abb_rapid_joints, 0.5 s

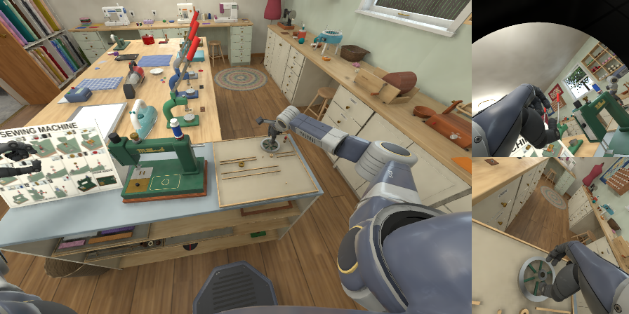R joints 45 75 -92 65 52 -54 46, 659 -315 65, 0 1 -100, 97 -26 -1, 44, tips 15 17 124, 24 76 126, 6 76 126, -10 40 66, -22 39 60. L joints 58 74 -27 7 126 -115 -94, 516 485 273, 46 -79 -41, -23 34 -91, 12, tips 17 -28 106, 17 -66 108, 6 -43 74, -10 -40 66, -21 -39 59. Torso joints 647. Base. Head -11 50. Camera 110 -14 624, 63 -13 -77, -20 -98 0
T_ROB_R: MoveAbsJ [44.7,75.1,-91.8,64.8,51.6,-53.7,46.4], vmax, fine, tool0;
T_ROB_R: g_MoveTo 44.1;
T_ROB_R: Set_thumb [15.3,17.3,124.0];
T_ROB_R: Set_index [24.1,76.3,125.6];
T_ROB_R: Set_middle [5.7,76.5,125.8];
T_ROB_R: Set_ring [-9.8,40.3,65.7];
T_ROB_R: Set_little [-21.6,39.3,59.5];
T_ROB_L: MoveAbsJ [57.8,74.1,-27.2,7.0,126.4,-114.8,-93.7], vmax, fine, tool0;
T_ROB_L: g_MoveTo 11.8;
T_ROB_L: Set_thumb [17.4,-27.8,106.1];
T_ROB_L: Set_index [17.5,-65.9,107.8];
T_ROB_L: Set_middle [6.4,-43.4,73.8];
T_ROB_L: Set_ring [-9.8,-40.4,66.2];
T_ROB_L: Set_little [-21.4,-39.3,59.2];
Set_torso [646.7];
Set_base [0.0,0.0,0.0];
Set_head [-11.4,49.8];

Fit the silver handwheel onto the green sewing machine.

T_ROB_R: MoveAbsJ [44.6,74.3,-92.0,64.5,50.8,-53.2,46.7], vmax, fine, tool0;
T_ROB_R: g_MoveTo 44.2;
T_ROB_R: Set_thumb [15.4,17.1,124.0];
T_ROB_R: Set_middle [5.7,76.5,126.0];
T_ROB_R: Set_ring [-9.8,40.1,65.0];
T_ROB_R: Set_little [-21.4,39.3,59.6];
T_ROB_L: Set_thumb [17.0,-27.7,106.0];
T_ROB_L: Set_index [17.5,-65.8,107.8];
T_ROB_L: Set_middle [6.3,-43.9,73.1];
T_ROB_L: Set_ring [-9.8,-40.4,66.3];
T_ROB_L: Set_little [-21.2,-39.3,58.6];
